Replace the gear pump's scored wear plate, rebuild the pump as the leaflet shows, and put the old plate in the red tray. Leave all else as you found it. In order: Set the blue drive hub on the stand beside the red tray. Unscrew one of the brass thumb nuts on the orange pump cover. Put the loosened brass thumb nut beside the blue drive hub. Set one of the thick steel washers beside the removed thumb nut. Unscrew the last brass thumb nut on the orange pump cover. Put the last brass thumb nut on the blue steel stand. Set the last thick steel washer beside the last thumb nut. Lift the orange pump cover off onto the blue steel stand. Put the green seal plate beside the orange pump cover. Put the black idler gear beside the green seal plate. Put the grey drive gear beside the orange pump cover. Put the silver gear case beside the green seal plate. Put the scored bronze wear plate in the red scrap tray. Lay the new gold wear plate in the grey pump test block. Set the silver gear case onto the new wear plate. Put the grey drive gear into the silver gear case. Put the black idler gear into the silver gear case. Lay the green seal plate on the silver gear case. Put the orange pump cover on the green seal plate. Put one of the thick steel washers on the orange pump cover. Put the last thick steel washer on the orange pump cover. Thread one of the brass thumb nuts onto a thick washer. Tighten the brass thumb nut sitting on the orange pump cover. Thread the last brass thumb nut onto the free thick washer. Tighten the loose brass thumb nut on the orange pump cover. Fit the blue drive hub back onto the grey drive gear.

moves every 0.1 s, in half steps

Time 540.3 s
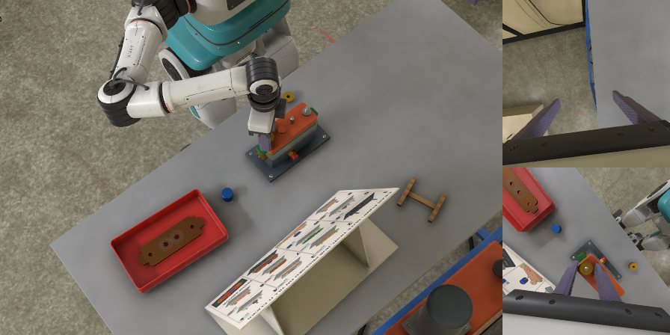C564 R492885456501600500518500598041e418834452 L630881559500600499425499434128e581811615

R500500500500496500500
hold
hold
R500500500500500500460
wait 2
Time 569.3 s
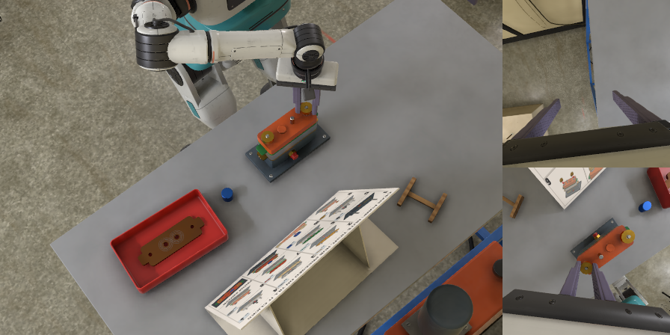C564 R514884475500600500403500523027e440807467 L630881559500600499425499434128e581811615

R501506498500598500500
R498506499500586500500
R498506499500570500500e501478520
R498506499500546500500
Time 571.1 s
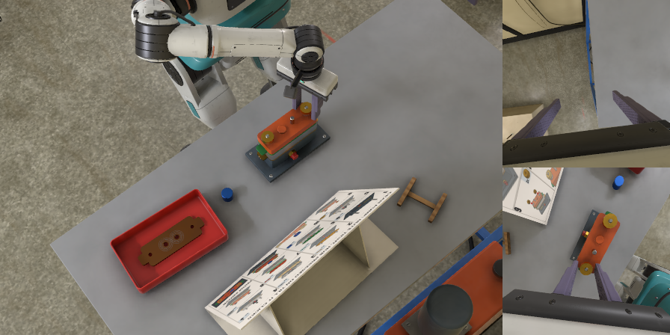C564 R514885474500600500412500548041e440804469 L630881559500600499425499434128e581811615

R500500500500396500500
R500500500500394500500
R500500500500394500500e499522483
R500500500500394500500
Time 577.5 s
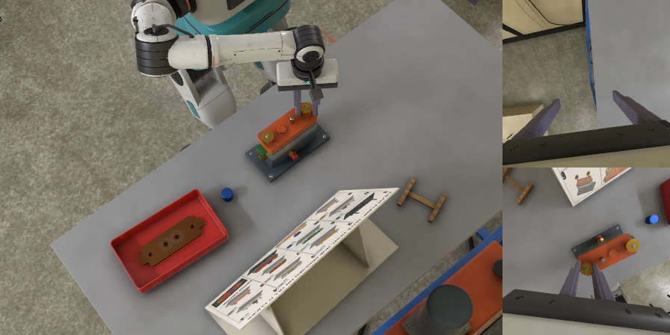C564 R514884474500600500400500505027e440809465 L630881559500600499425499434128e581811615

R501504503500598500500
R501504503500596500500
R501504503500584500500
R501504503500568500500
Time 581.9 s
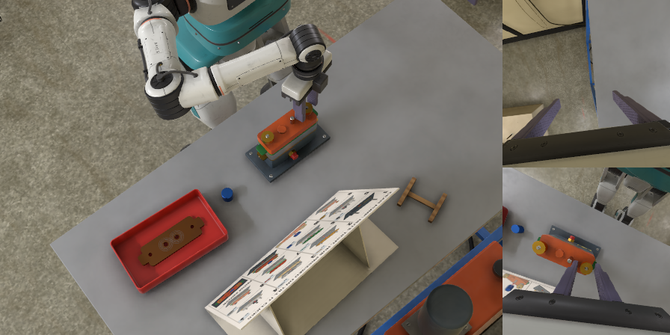C564 R514884474500600500549500587041e443832454 L630881559500600499425499434128e581811615

R500500500500430500500e503504499
R500500500500454500500
R500498500500472500500
hold
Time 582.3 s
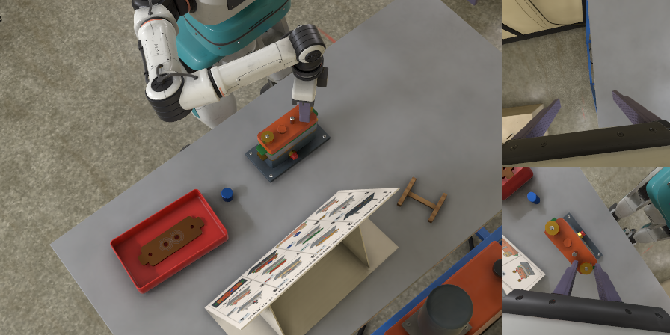C564 R514884474500600501512499599041e443833454 L630881559500600499425499434128e581811615

R500500500
R500500500500500500500
hold
R500500500500500500460
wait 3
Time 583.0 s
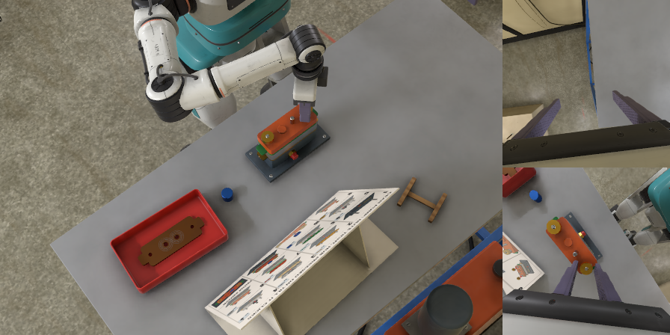C564 R514884474500600501511499599031e443833454 L630881559500600499425499434128e581811615

hold
hold
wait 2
R500500500500522500500
R500502500500548500500
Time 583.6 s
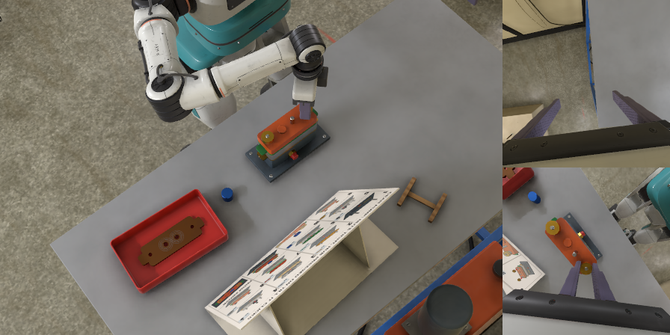C564 R514884474500600501518499598027e443833454 L630881559500600499425499434128e581811615

R500502500500572500500
R500502500500590500500
R501502498500598500500e497482505
R501502498500600500500
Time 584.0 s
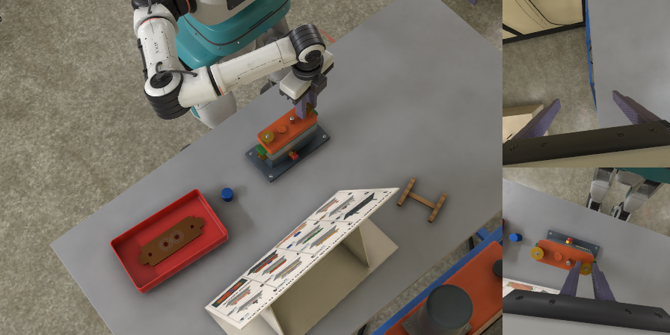C564 R514884474501600500573499568027e442830454 L630881559500600499425499434128e581811615

R499502497500600500500
R499502497500600500500
R499504497500600500500e496482507
R499504497500600500500
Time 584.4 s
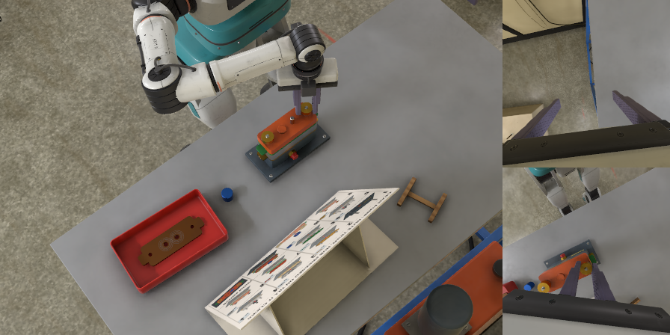C564 R514884474501600500600499498027e442827455 L630881559500600499425499434128e581811615

R499504497500600500500
R498504499500598500500
R498504499500598500500e497480508
R498504499500600500500
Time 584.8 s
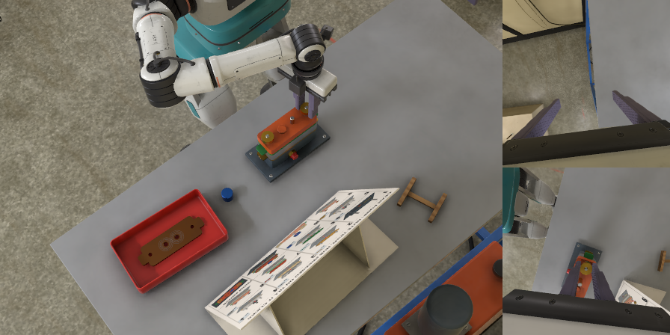C564 R514884474500600500571499430027e441823457 L630881559500600499425499434128e581811615

R498504499500600500500
R498504499500600500500
R498504499500600500500e496478509
R498504499500600500500
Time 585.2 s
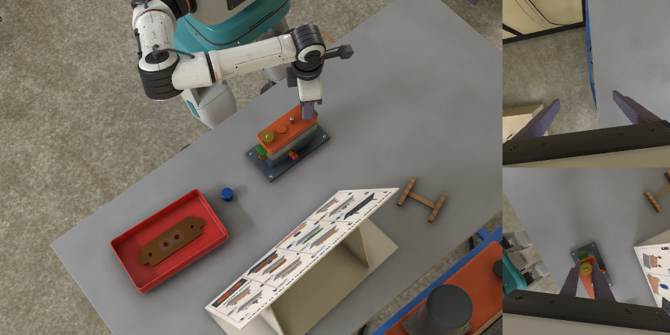C564 R514884474500600500502500400027e440819459 L630881559500600499425499434128e581811615

R497504501500600500500
R497504501500600500500
R497504501500598500500e498476513
R499504502500598500500
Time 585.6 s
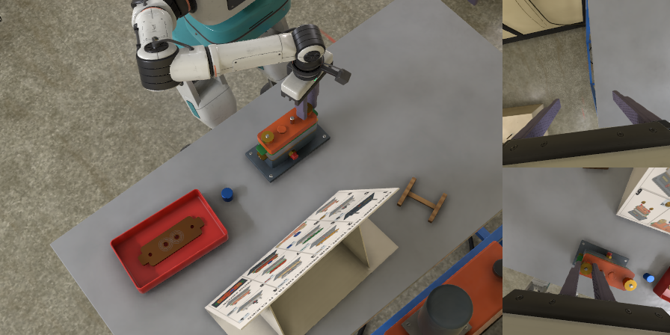C564 R514884474500600500432500427027e440814461 L630881559500600499425499434128e581811615

R499504502500600500500
R499504502500600500500
R499504502500600500500e499476519
R499504502500598500500
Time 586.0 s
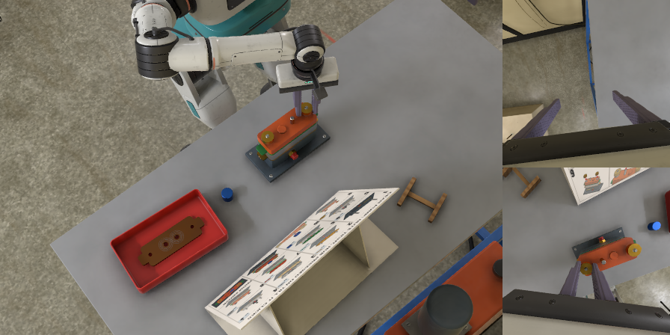C564 R514884474500600500400500495027e440809465 L630881559500600499425499434128e581811615

R499504502500598500500
R499504502500598500500
R501504503500586500500e503474521
R501504503500568500500
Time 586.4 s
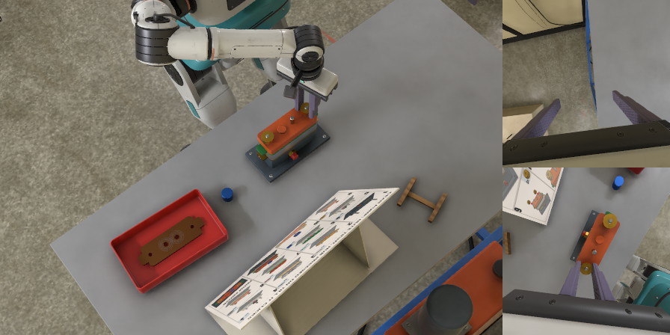C564 R514884474500600500422500562027e440804469 L630881559500600499425499434128e581811615

R501504503500544500500
R502504501500522500500
R502504501500510500500
hold
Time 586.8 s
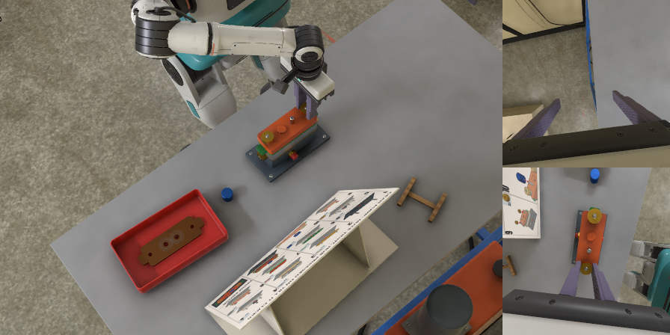C564 R514884474500600500438500578027e441802471 L630881559500600499425499434128e581811615

hold
R502504501500498500515
R502504501500498500514
hold
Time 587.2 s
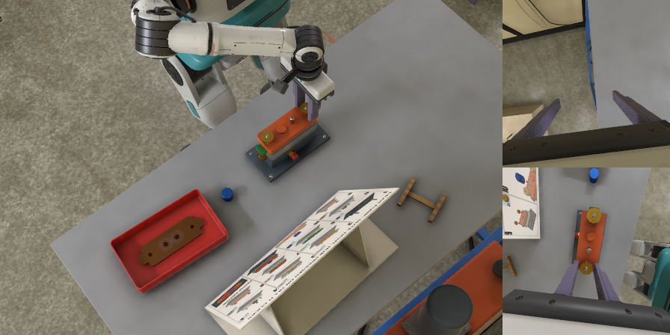C564 R514885474500600500438500578042e441802471 L630881559500600499425499434128e581811615

hold
hold
hold
hold
hold
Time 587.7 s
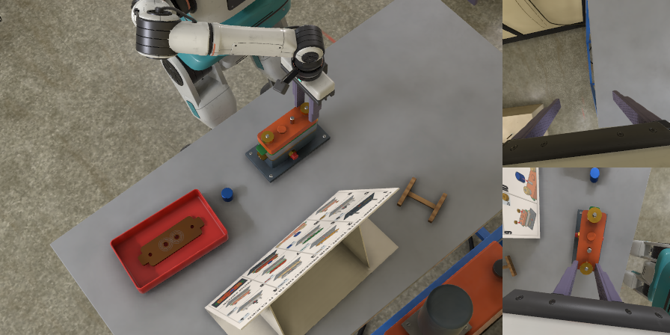C564 R514885474500600500438500578041e441802471 L630881559500600499425499434128e581811615

R500500500500472500500
R500500500500442500500
R500502500500418500500
R500502500500402500500
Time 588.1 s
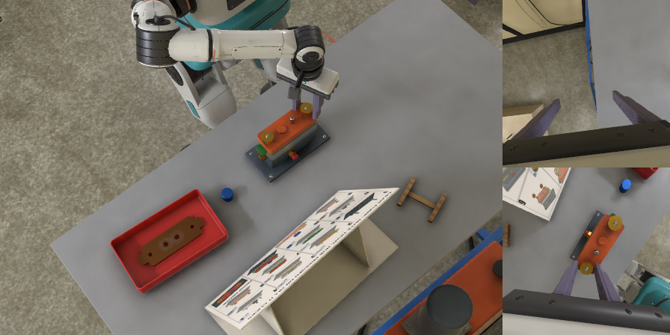C564 R514885475500600500408500539041e440805468 L630881559500600499425499434128e581811615

R500500500500394500500
R500500500500394500500e498522482
R500500500500394500500
R500500500500394500500
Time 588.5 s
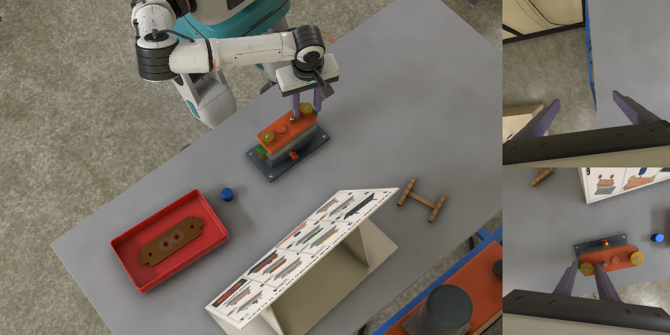C564 R514885475500600500409500460041e440811463 L630881559500600499425499434128e581811615

R498500499500394500500
R500500500500394500500e499522487
R500500500500394500500
R500500500500394500500
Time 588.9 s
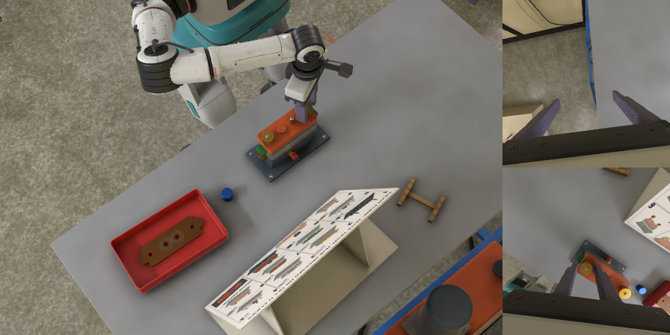C564 R513885474500600499467499406041e440816460 L630881559499600499425499434128e581811615

R500500500502394501500
R500500500500394500500e503516492
R502500501500394500500
R502500501500394500500
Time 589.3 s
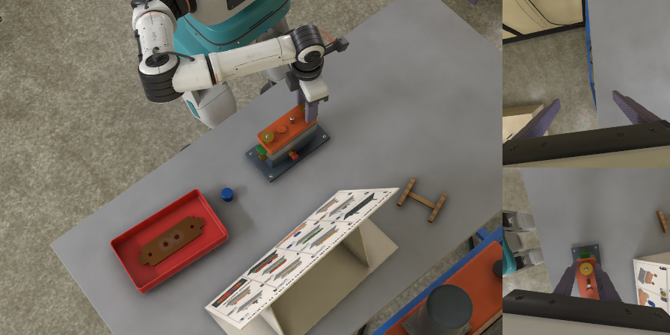C564 R514885474500600499546500411041e441821458 L630881559500600499425499434128e581811615

R502500501500394500500
R500500500500394500500e503516495
R500500500500394500500
R500500500500394500500
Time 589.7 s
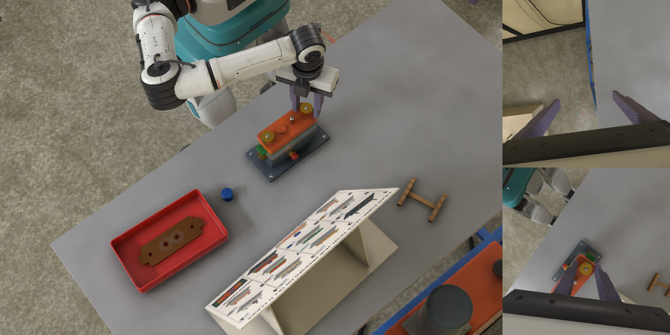C564 R514885474501600500596499473041e441825456 L630881559500600499425499434128e581811615

R500500500500392500500
R500500500499392502500e505512496
R500500500499394502500
R500500500500394500500
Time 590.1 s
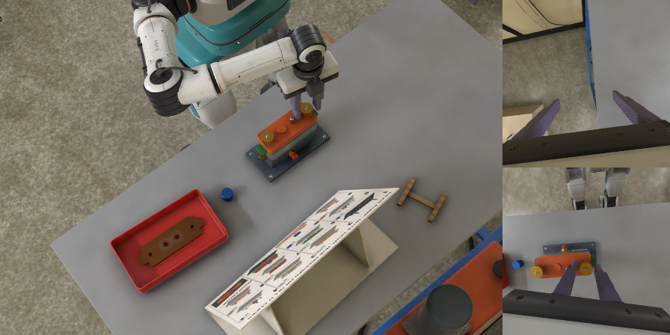C564 R514885474500600500585500553041e442829455 L630881559500600499425499434128e581811615

R500500500500394500500
R498500499500398500500e504510498
R500500500500412500500
R500498500500430500500
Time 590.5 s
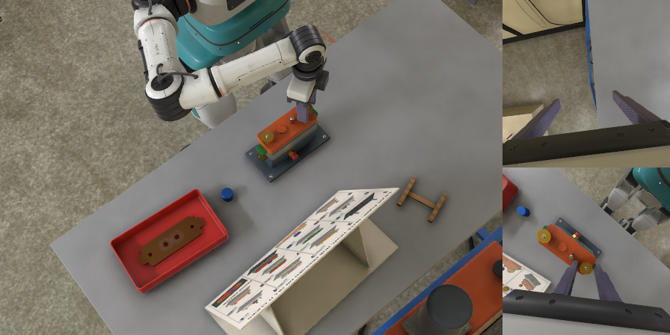C564 R514885474501600500529499596041e443832454 L630881559500600499425499434128e581811615

R500500500500452500500
R500502500500472500500
R500500500500488500500
hold
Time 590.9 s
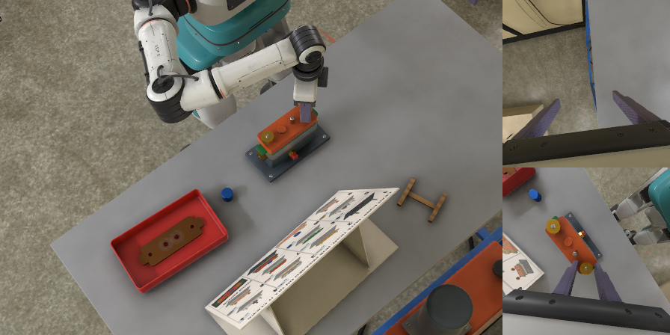C564 R514885474500600501511499599041e443834454 L630881559500600499425499434128e581811615

hold
R500500500500500500460
hold
hold
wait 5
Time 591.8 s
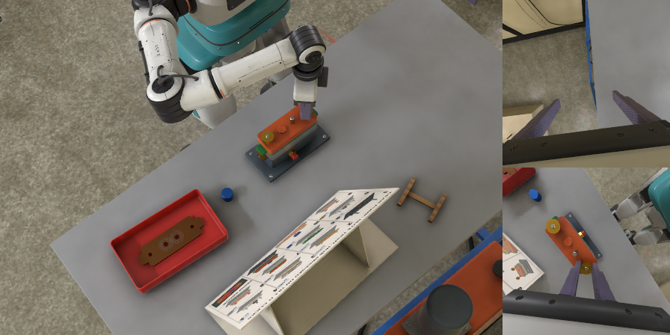C564 R514885474500600501511499599027e443834454 L630881559500600499425499434128e581811615

R500500500500522500500
R500500500499548502500
R500500500499572502500e498484503
R500500500500590500500
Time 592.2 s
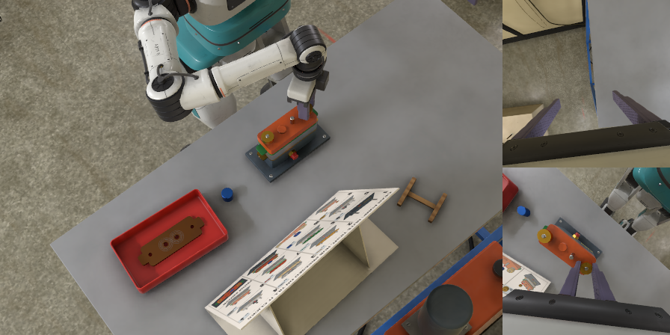C564 R514885474500600500543499590027e443832454 L630881559500600499425499434128e581811615

R500500500500598500500
R500502500500600500500
R500502500500600500500e496482507
R500502500500600500500
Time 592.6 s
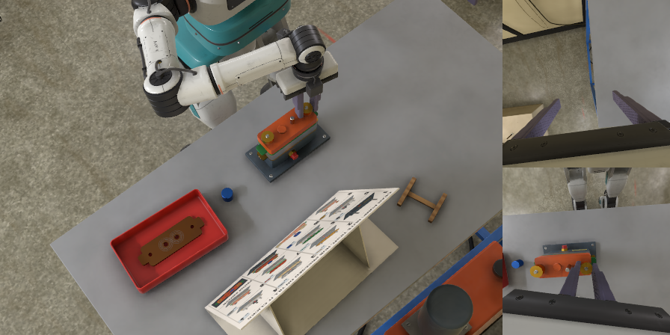C564 R514885474501600500593499536027e442829455 L630881559500600499425499434128e581811615

R500502500500600500500
R500502500500600500500
R500502500500600500500
R500502500500598500500e497478508
